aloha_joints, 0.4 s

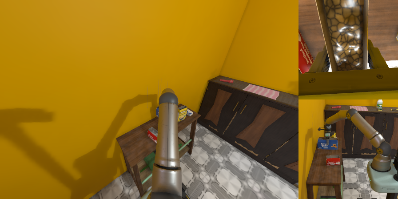R joints 43 54 -4 68 4 58 -48, 501 -466 869, 0 0 -100, 1 -100 0, 54. Torso joints 505. Base. Camera 4 97 1536, 67 -50 -55, -60 -80 0
[0.750, 0.938, -0.073, 1.188, 0.071, 1.014, -0.841, 0.49, 0.505, 0.000, 0.000, 0.000]

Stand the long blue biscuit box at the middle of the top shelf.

[0.749, 1.000, -0.069, 1.206, 0.073, 0.932, -0.839, 0.44, 0.505, 0.000, 0.000, 0.000]
